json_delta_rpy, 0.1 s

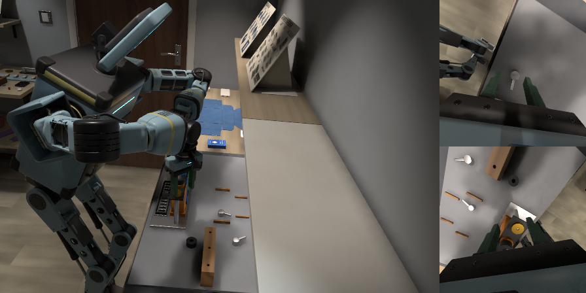R 436 -169 179, 0 1 -100, -59 -81 0, 56. L 295 188 59, -6 12 -99, 92 40 -1, 47. Base. Camera 692 -1065 831, -15 87 -47, 97 21 8

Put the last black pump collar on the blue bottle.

{"right": {"position": {"x": 6.5, "y": -9.8, "z": -16.8}, "rotation": {"roll": 0.2, "pitch": 0.0, "yaw": 4.0}}}
